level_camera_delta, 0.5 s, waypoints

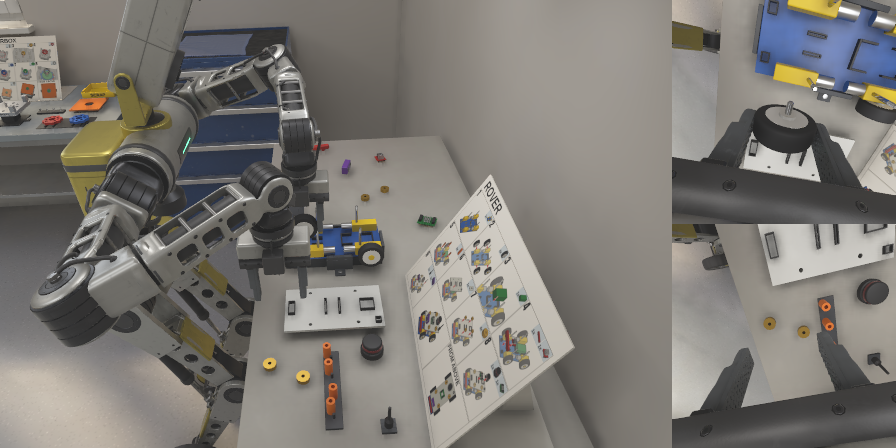R -111 577 598, -1 100 1, 100 0 5, 66. L -86 608 826, 0 100 0, 100 0 5, 57. Base. Camera 753, -2 59 81, 100 3 0

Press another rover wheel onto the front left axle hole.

R500500500 L503573490500500500490 B500500501
